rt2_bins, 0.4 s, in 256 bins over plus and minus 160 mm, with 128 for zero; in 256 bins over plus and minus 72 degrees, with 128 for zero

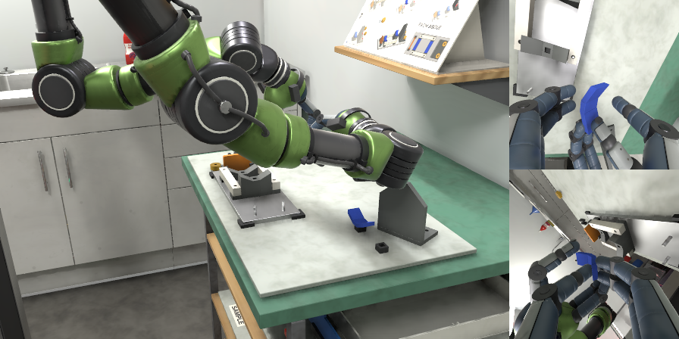R 518 88 152, -40 83 -39, -41 -54 -73, 2, tips 0 -9 145, 12 10 146, -12 10 147. L 510 121 143, 21 5 -98, 95 20 22, 48, tips 0 33 145, 12 -33 146, -12 -32 147. Base. Camera 149 -814 487, 26 89 -37, 96 -29 -3

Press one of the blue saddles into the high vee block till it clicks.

0 128 128 128 128 128 128 255 128 128 128 128 128 128 128 128 128 128 127 130 120 170 126 157 128 128 128 128 128 128 128 128 128 128 128 128
